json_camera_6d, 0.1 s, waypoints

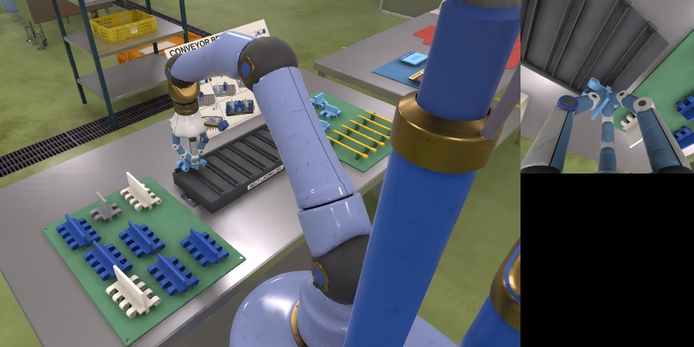R -178 -39 1072, 0 78 63, -66 47 -58, 2, tips 0 -11 146, 6 5 145, -6 5 145. Base. Camera 725, 0 -78 -62
{"arm": {"position": [-0.178, -0.039, 1.072], "rotation": [0.750, 0.415, -0.514, -0.661, 0.471, -0.584], "gripper": 0.002, "thumb": [0.000, -0.011, 0.146], "index": [0.006, 0.005, 0.145], "middle": [-0.006, 0.005, 0.145]}, "base": [0.000, 0.000, 0.000]}

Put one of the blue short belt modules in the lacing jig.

{"arm": {"position": [-0.179, -0.039, 1.071], "rotation": [0.750, 0.416, -0.514, -0.661, 0.472, -0.584], "gripper": 0.001, "thumb": [0.000, 0.009, 0.134], "index": [-0.002, -0.009, 0.137], "middle": [0.003, -0.009, 0.136]}, "base": [0.000, 0.000, 0.000]}
